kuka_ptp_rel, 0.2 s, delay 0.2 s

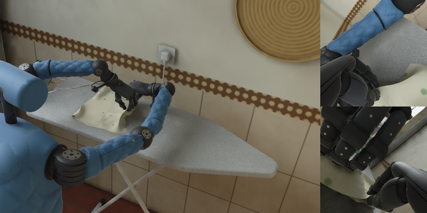R joints 94 24 -49 41 120 -82 -83, 725 -149 916, 18 51 -84, -9 86 51, 0, tips 16 41 124, 24 51 125, 6 47 124, -13 47 121. L joints 120 -8 -90 57 102 -55 -15, 614 -192 943, 19 -1 -98, -20 98 -5, 3, tips 17 -40 121, 25 -58 123, 6 -60 124, -14 -58 121. Torso joints 175. Camera -645 -861 1930, 77 31 -56, 42 -91 7

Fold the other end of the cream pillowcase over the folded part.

L: PTP_REL {A1 0.03, A2 0.07, A3 0.05, A4 0.03, A5 0.03, A6 -0.06, A7 -0.04}
L: GRIP(21.0)
L: SET_thumb({thumb_x 0.2, thumb_y 3.2, thumb_z -0.4})
L: SET_index({index_x 0.4, index_y -3.1, index_z -0.1})
L: SET_middle({middle_x 0.0, middle_y -3.9, middle_z 0.0})
L: SET_ring({ring_x 0.4, ring_y -4.1, ring_z 0.0})
